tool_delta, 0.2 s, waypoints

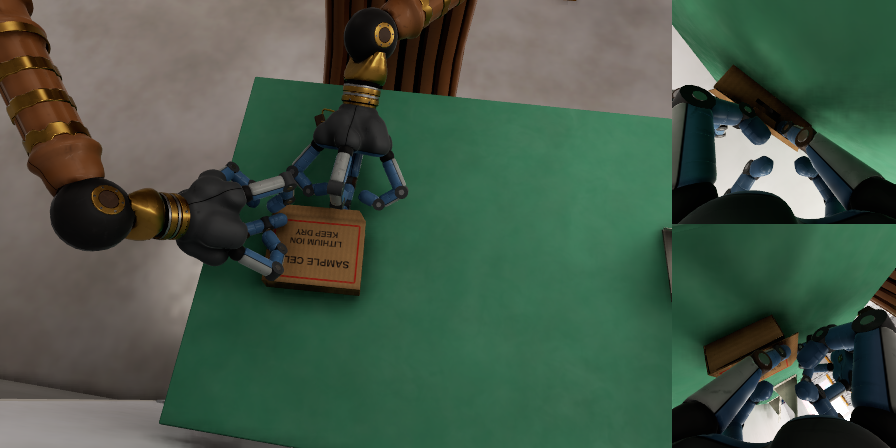R -115 644 272, 60 75 29, 68 -66 32, 15, tips 0 1 178, 34 0 133, 0 35 132, -34 0 132. L -14 671 290, -18 57 -80, 17 82 55, 13, tips 0 -1 178, 35 0 132, 0 -34 132, -34 0 132. Base. Camera 708, -3 93 38, 100 3 0

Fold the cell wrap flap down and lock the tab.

R501496506500500500502t500499500i500500500m500500500r500500501 L500500501500500500499t500499500i500500500m500500500r500500500 B500500500
